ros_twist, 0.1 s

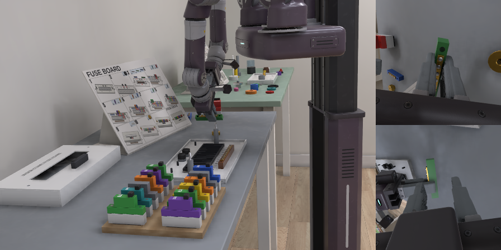R 236 -289 120, 30 59 -75, -22 -72 -66, 40. L 228 -190 59, -29 -61 -73, 25 69 -68, 13. Base. Camera 378 1518 427, -3 -97 -22, -100 5 -6

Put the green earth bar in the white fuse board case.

right_twist: {linear: {x: 0.000, y: -0.059, z: 0.002}, angular: {x: -0.33, y: -0.14, z: 0.32}}
right_gripper: {position: 0.040}
left_twist: {linear: {x: 0.011, y: 0.017, z: 0.002}, angular: {x: 0.35, y: 0.14, z: 0.35}}
left_gripper: {position: 0.000}
cmd_vel: {linear: {x: 0.000, y: 0.000}, angular: {z: 0.00}}
